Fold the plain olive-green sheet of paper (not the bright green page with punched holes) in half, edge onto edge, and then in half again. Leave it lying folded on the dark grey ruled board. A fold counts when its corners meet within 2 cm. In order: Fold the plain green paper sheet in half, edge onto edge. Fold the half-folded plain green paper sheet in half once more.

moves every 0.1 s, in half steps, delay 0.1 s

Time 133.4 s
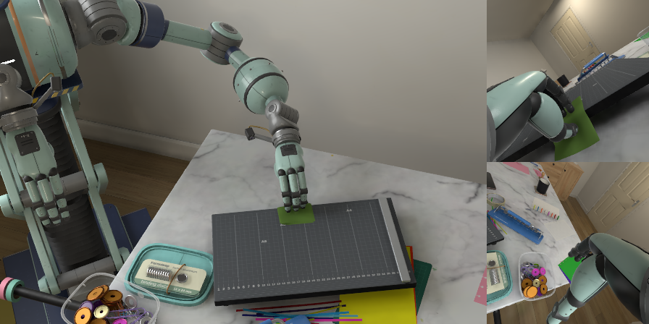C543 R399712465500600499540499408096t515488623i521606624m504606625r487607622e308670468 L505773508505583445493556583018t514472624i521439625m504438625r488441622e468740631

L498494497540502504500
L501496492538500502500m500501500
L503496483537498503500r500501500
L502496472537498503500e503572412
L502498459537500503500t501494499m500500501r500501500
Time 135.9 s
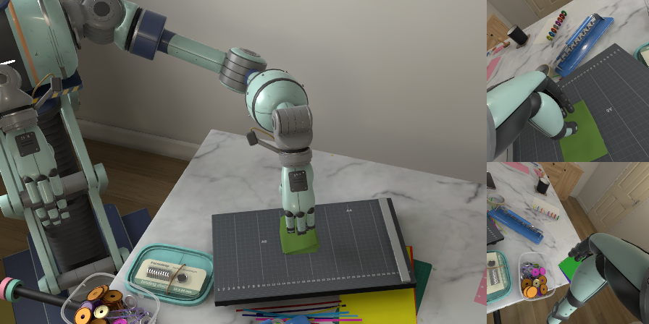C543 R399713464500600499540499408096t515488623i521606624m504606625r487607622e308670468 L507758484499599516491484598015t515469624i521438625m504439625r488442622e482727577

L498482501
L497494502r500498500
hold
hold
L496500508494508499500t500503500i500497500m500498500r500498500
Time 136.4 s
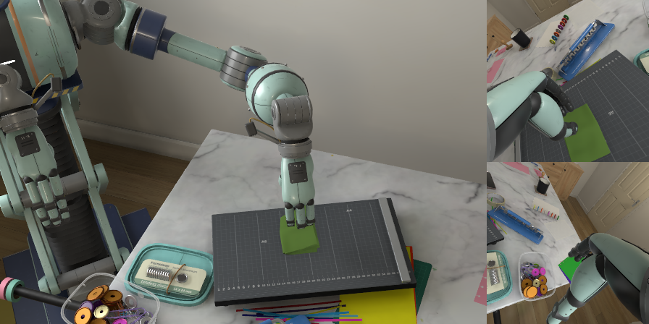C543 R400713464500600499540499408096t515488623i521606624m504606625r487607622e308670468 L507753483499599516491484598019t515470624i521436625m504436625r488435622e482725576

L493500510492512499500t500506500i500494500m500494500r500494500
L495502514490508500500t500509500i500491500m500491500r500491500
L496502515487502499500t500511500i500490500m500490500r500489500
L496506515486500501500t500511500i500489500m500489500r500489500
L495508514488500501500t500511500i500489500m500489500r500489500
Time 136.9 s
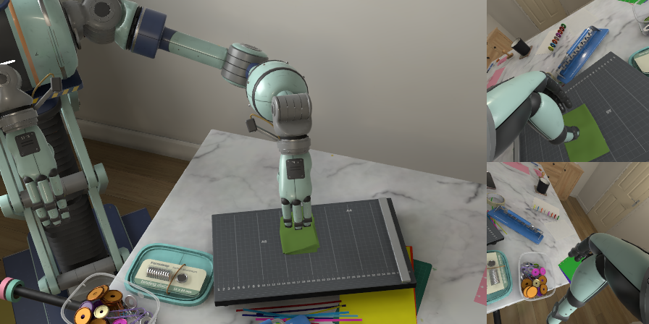C543 R400713464500600499540499408096t515488623i521606624m504606625r487607622e308670468 L506754485500600508497492600037t515479624i521427625m504427625r488426622e483727582

L495514514488500501500t500511500i500489500m500489500r500490500
L495516514490500500500t500512500i500489500m500489500r500490500
L495520511t500510500i500491500m500491500r500491500
L497520507497500500500
L498522504
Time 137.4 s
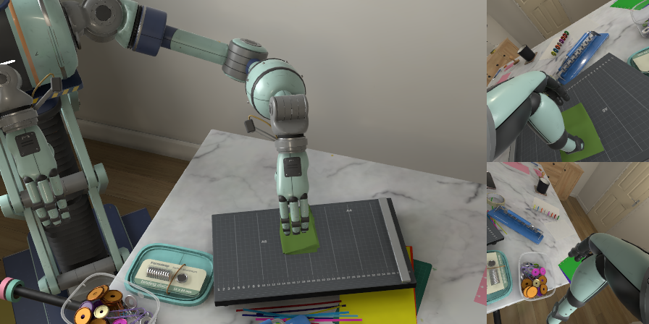C543 R400713464500600499540499408096t515488623i521606624m504606625r487607622e308670468 L504758487500600499497501600072t515496624i521409625m504409625r487409622e483729590

L498524504
L501526504
L501524504
L501522504
L500522503
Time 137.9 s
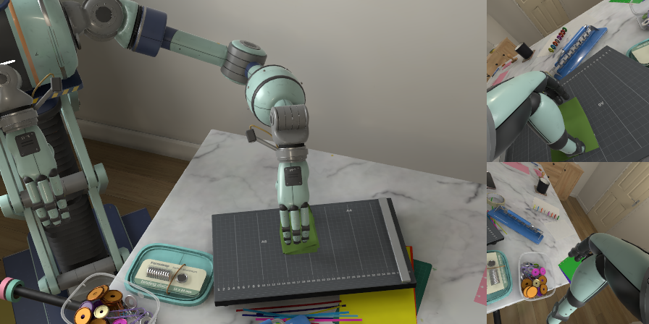C543 R400713464500600499540499408096t515488623i521606624m504606625r487607622e308670468 L505764487500600499497501600077t515499624i521407625m504407625r487407622e482732591

L501520504
L502516503
L502514503
L501512504
L501510504t501500500
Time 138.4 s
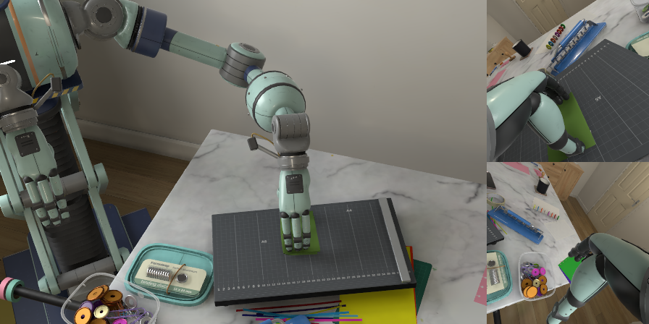C543 R399713464500600499540499408096t515488623i521606624m504606625r487607622e308670468 L505770487500600499497501600077t514499624i521407625m504407625r487407622e481734591

L498510504t501501501
hold
hold
Lm501500500
L499508506t502501500
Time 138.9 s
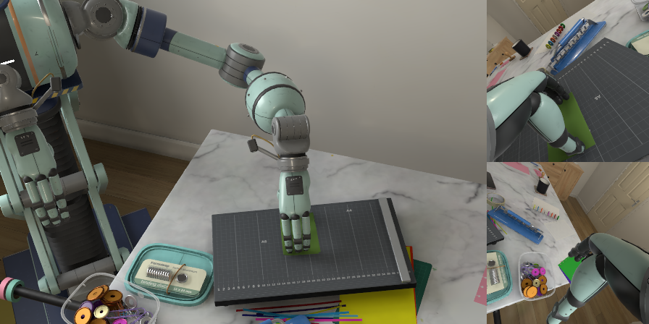C543 R399713464500600499540499408096t515488623i521606624m504606625r487607622e308670468 L505770487501600498497502600077t514499625i521407625m504407625r487407622e481734591

Li500502500m501502500r500501500
Lt501501499m500501500r500502500
Lt501494500i500506501m500503500r500506500
Lt501485501i500511501m500506500r500507500
Lt501478500i500515500m500508500r500506500
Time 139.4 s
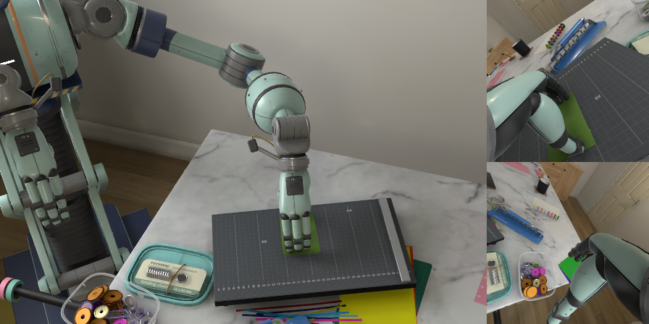C543 R399713464500600499540499408096t515488623i521606624m504606625r487607622e308670468 L505770487501600499497502600076t514499624i521408625m504408625r487409622e481734591

hold
Lt502481498i499511499m500506499r500503500
L500508503i499510499m500507499r500506500
Lt501491499m500507500r500509500
Lt501496500i500509500m500506501r500509500
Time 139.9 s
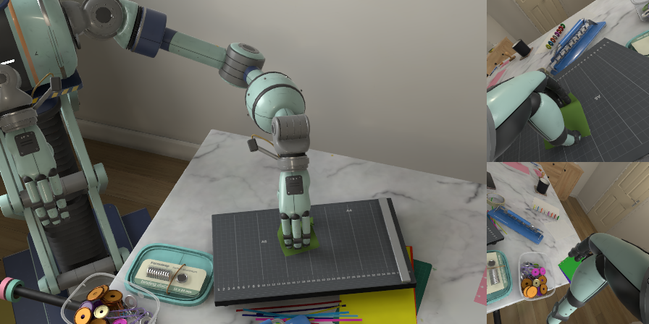C543 R399713464500600499540499408096t515488623i521606624m504606625r487607622e308670468 L505770487501600498497502600050t515483624i521418625m504417624r488418622e481734591

L499506506t500498500i500507500r500506500
Lt500498500r500504500
L499508506t500499500r500503500
Lt500498500i500506500m500503500
L499504506t500497500
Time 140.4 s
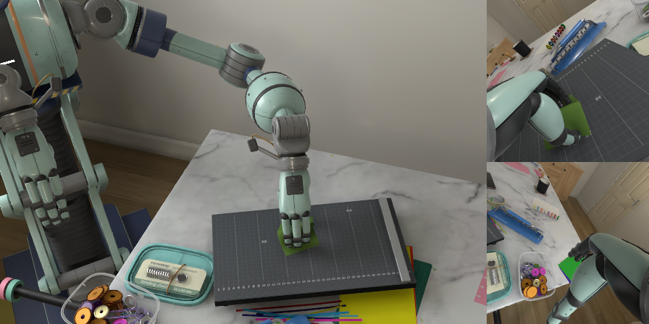C543 R399713464500600499540499408096t515488623i521606624m504606625r487607622e308670468 L505770487501600498497502600046t515483624i521421625m504422625r488428622e481734591

L500500507t500496500i500506500r500501500
L499498506t501495499i500506499m500503499r500502500
L499494506i500506499
L499494506t500494499i500506499
L501494504m500502500
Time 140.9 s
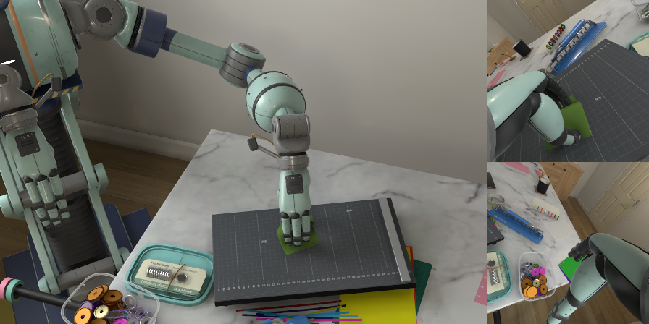C543 R399713464500600499540499408096t515488623i521606624m504606625r487607622e308670468 L505769487500600499497501600043t515483624i521425625m504424625r488430622e481734591

L500494503t500495500
Lm500502500r500501500
L498498504i500504500r500502500
Lt501495500i500504500m500502500
Li500504500m500502500r500502500
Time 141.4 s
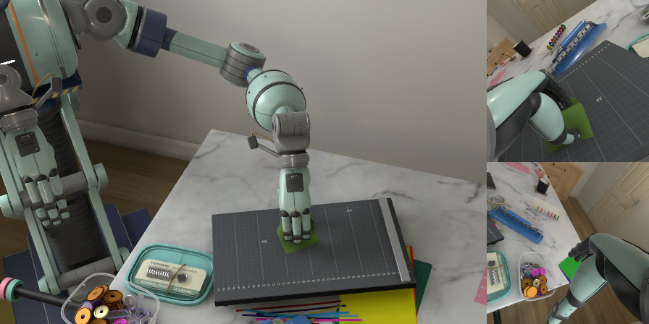C543 R399713464500600499540499408096t515488623i521606624m504606625r487607622e308670468 L505768487500600499497501600040t515481624i521427625m504426625r488431622e481733591

Lt500494499i500505499m500503500r500502500
Lr500502500
Li500505499r500502500
hold
hold
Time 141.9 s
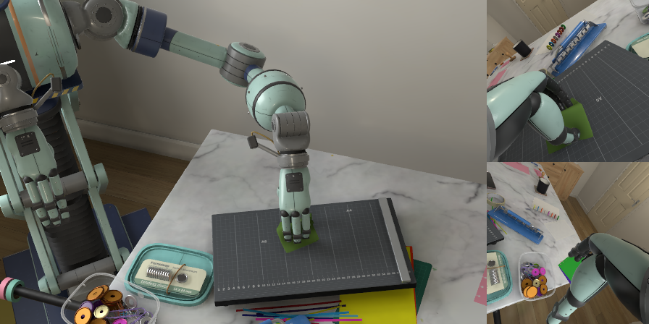C543 R399713464500600499540499408096t515488623i521606624m504606625r487607622e308670468 L505768487500600499497501600036t515480624i521428625m504428625r488433622e481733591

hold
Lt501496500i500502500r500499500
Lt500502500i500497500m500495500r500493500
Lt500508500i500491500m500490500r500488500
Lt500509500i500489500m500490500r500487500
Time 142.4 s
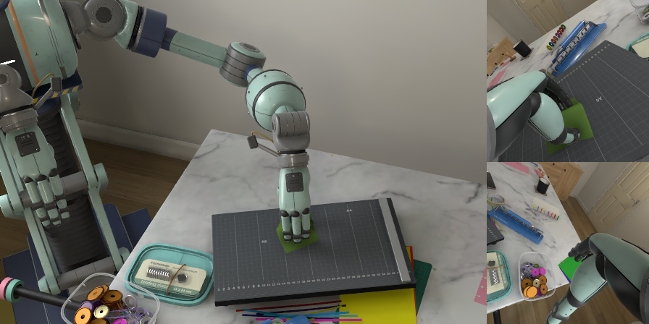C543 R399713464500600499540499408096t515488623i521606624m504606625r487607622e308670468 L505768487500600499497501600039t515481624i521427625m504427625r488431622e481733591

Lt500507500i500491500m500492500r500490499
Lt500505500i500496500
Lt500504500m500499500
Li500501500m500501500r500499500
L500496503t501505500i500498500m500498500r500497500
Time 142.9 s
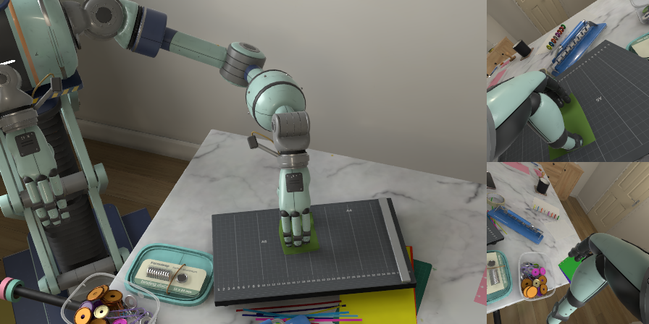C543 R399713464500600499540499408096t515488623i521606624m504606625r487607622e308670468 L505768487500600499497501600060t515491624i521416625m504415625r487417621e481733591

L500490503t501506500i500497500m500497500r500496500
L501482504m500497500
L501474504t500506500i500495500m500495500r500495500
L498466504t500501500
L498458504t500502500i500495500m500495500r500495500
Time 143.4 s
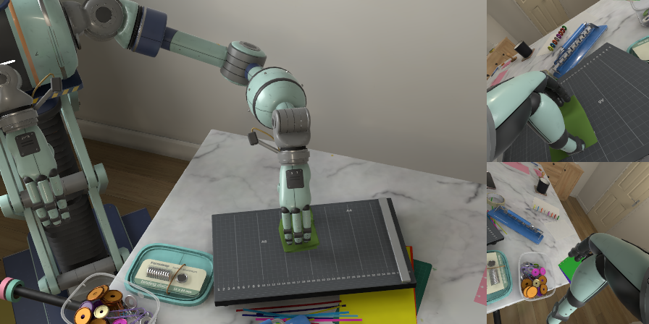C543 R400713464500600499540499408096t515488623i521606624m504606625r487607622e308670468 L506765487500600499497501600070t516498624i521412625m504412625r487412621e482732591

L500454503
L500452503
L498464504
L500482503
hold
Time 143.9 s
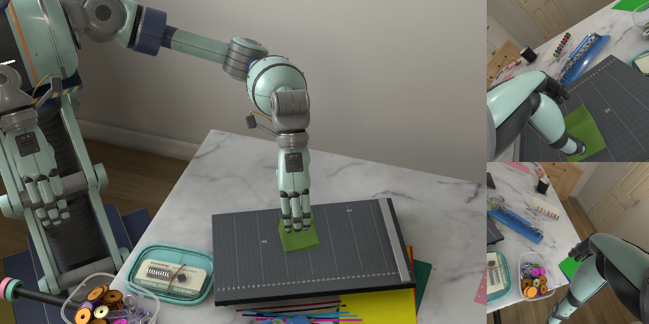C543 R399713464500600499540499408096t515488623i521606624m504606625r487607622e308670468 L505754487501600499497501600077t515500624i521408625m504407625r487407621e483728590

hold
hold
L504494519509500506500
L510492537517500513500
L512496543521498515500
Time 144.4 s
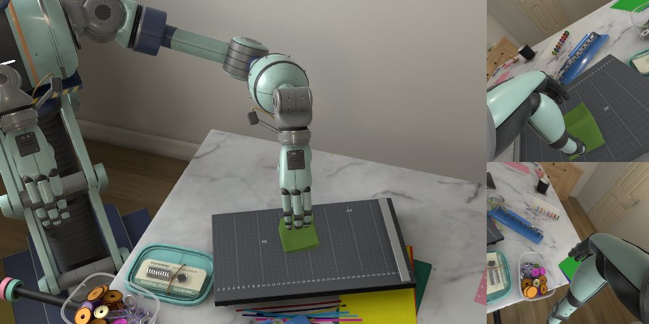C543 R399713464500600499540499408096t515488623i521606624m504606625r487607622e308670468 L506753490497600503497497600077t515500624i521408625m504407625r487407621e483728589

L512504543522498514500
L508512536519498513500
L506518525514498509500
L504526516509498506500
L504530509
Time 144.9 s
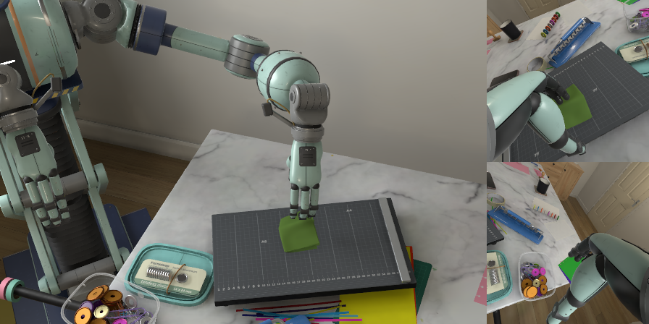C543 R400713464500600499540499408096t515488623i521606624m504606625r487607622e308670468 L508756499486597519497480598077t515500624i521408625m504407625r487407621e484725587

L505532506500500500500
L506530505
L505528504
L504526505
L502524503
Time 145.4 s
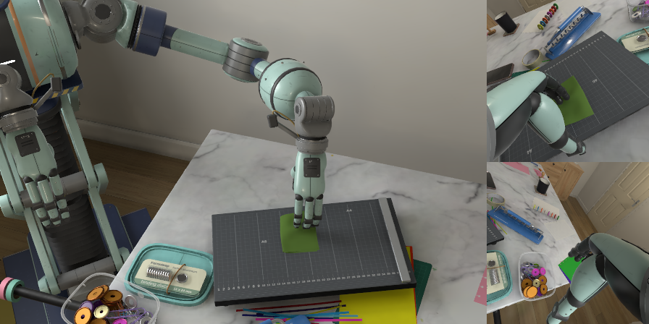C543 R399713464500600499540499408096t515488623i521606624m504606625r487607622e308670468 L510764500485597520497479598077t515500624i521408625m504407625r487407621e483727588

L502520503
L501516504
L498512504
L498510504
Lm500498501
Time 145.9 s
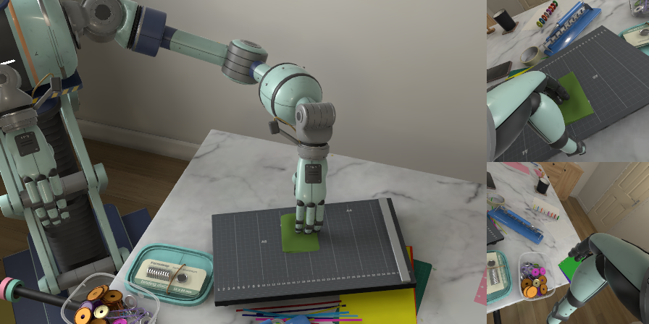C543 R399713464500600499540499408096t515488623i521606624m504606625r487607622e308670468 L511768499486597519497480598077t515500624i521408625m504409625r487407621e483729588

hold
Lm499497501
L497506507
L497498507m499496501
L496486505
L494474505499500498500
L492462503496500495500m500498500
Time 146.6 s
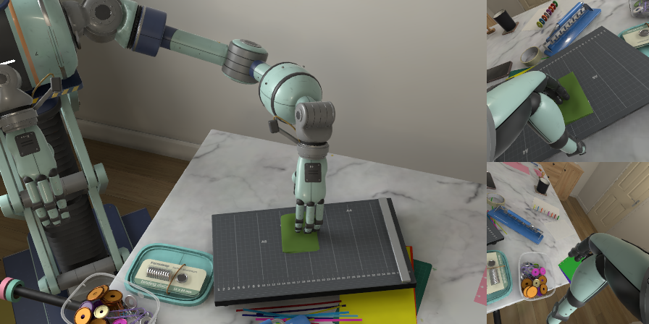C543 R400713464500600499540499408096t515488623i521606624m504606625r487607622e308670468 L511767500486597520497480598078t515500624i521408625m504407626r487407621e483729588

L490456503493500493500
L487452499487502492500m500501500
L486456491485502489500m500502500e503492493
L488460484485502489500
L492474489490500493500
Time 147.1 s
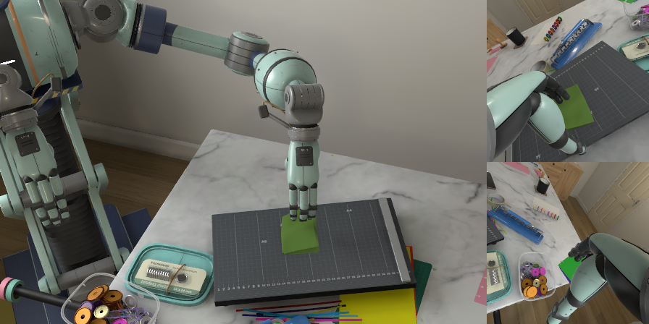C543 R400713464500600499540499408096t515488623i521606624m504606625r487607622e308670468 L508756498493599511497488599078t515500624i521408625m504406626r487407621e484725592

hold
hold
hold
L487500489496500491500
L478502476492502481500
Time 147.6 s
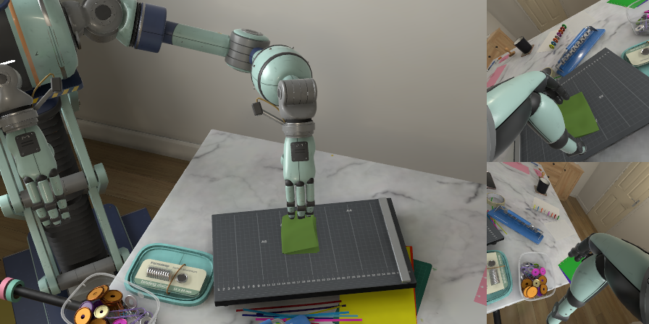C543 R400713464500600499540499408096t515488623i521606624m504606625r487607622e308670468 L507753496497600507497493600078t515500624i521408625m504407626r487407621e485725593

L473512473490502475500
L475522476487500472500
L479532485489500474500
L485540493491500477500
L492542496494500485500
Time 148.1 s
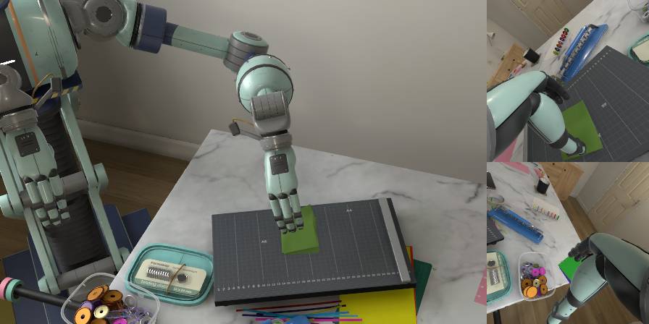C543 R399713464500600499540499408096t515488623i521606624m504606625r487607622e308670468 L503758489519598498497502600078t515500624i521408625m504407626r487407621e483728595

L497538500500500493500
L501534502500500497500
L502530503
L502522503
L501514504
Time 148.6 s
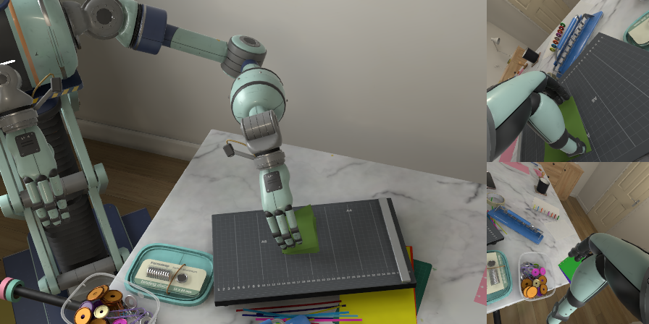C543 R400713464500600499540499408096t515488623i521606624m504606625r487607622e308670468 L502768487526596497497504600078t515500624i521408625m504407626r487407621e482732596

L501514504
L501514504t500499500
hold
hold
hold
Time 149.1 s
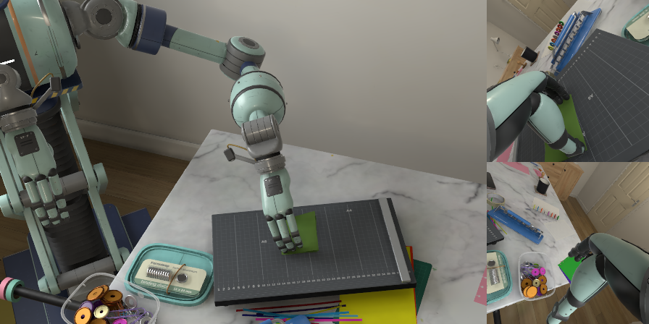C543 R399713464500600499540499408096t515488623i521606624m504606625r487607622e308670468 L502770487526596497497504600077t514499624i521407625m504407626r487407621e481733596

L501498504
L501486504
L498474504i499500500
L495464504
L495462504
L495468504
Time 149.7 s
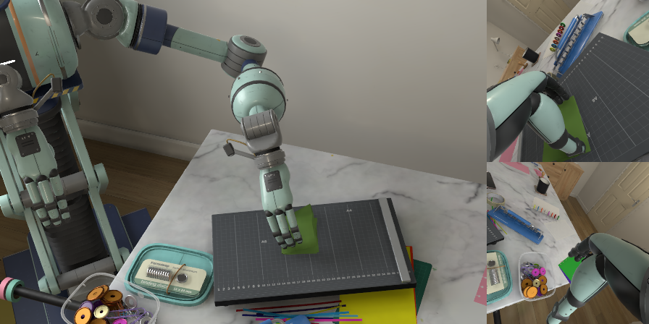C543 R400713464500600499540499408096t515488623i521606624m504606625r487607622e308670468 L502766488526597497497504600077t515499624i521407625m504407626r487407621e482731596

L497484502i501500500
hold
L500498503
hold
hold
hold
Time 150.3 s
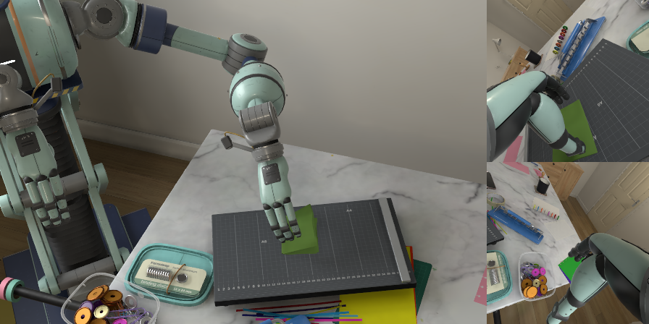C543 R400713464500600499540499408096t515488623i521606624m504606625r487607622e308670468 L502762487526596497497504600077t515499624i521407625m504407626r487407621e483730596

hold
L500498503
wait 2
L501488504497484502500t500498500i500502500m500501500r500502500
L501480504495470506500t500494500i500505500m500505500r500505500
L501476504493466507500i500505500r500505500
L502476503495464506500t500495500i500505500m500505500r500505500
L502476503495464506500t500499500i500501500m500500499
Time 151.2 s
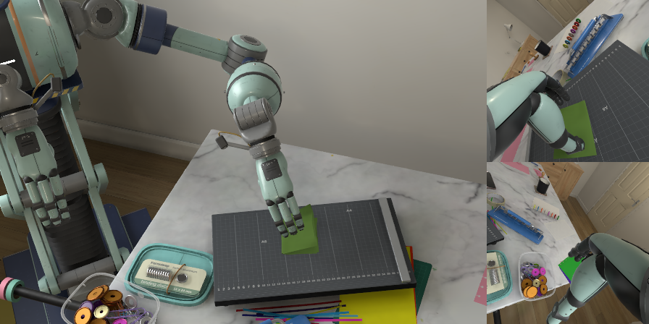C543 R400713464500600499540499408096t515488623i521606624m504606625r487607622e308670468 L502759488523597498480507598068t515494624i521412625m504411626r487411621e482731595

L501478504495466506500t500495500i500503500m500502499r500502500
L502486506495466506500t500499500i500502500m500502500
L504492505493466507500t500498500m500501500
L501496504493466507500t500501500m500502500
L501498504495466506500
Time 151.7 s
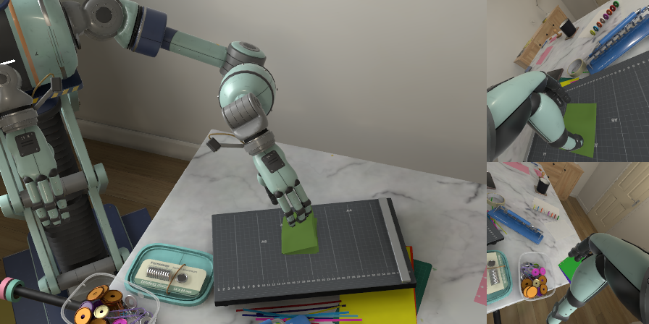C543 R399713464500600499540499408096t515488623i521606624m504606625r487607622e308670468 L503754488517599499448510585061t515491624i521415625m504414625r487414621e481733591

L502498503495466506500
L502498503496466508500
L501500504496466508500
L501500504495466506500
L501498504495464506500e488510459
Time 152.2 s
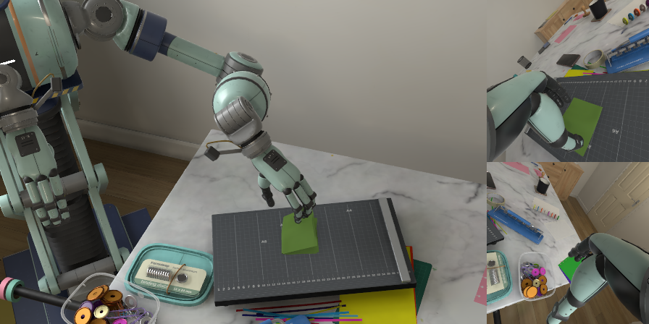C543 R400713464500600499540499408096t515488623i521606624m504606625r487607622e308670468 L503754488510599498423509563061t515491624i521415625m504415625r487414621e479737585

L502498506495464506500
L501500504495466506500
L501502504495466506500
L501502504495466506500
L501502504495466506500
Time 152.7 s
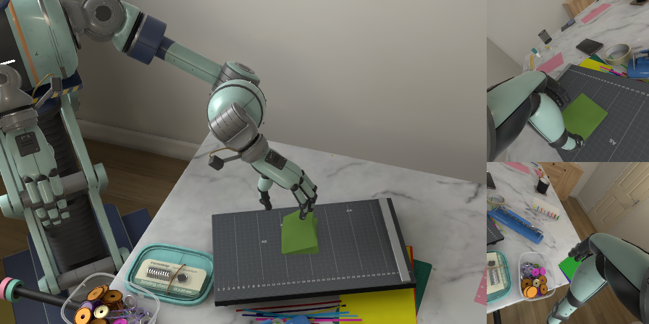C543 R400713464500600499540499408096t515488623i521606624m504606625r487607622e308670468 L503755489505600495406506534061t515491624i521415625m504415625r487414621e476739579

L501504504495466506500
L502504506495468506500
L501504504496480505500
L500500503
hold
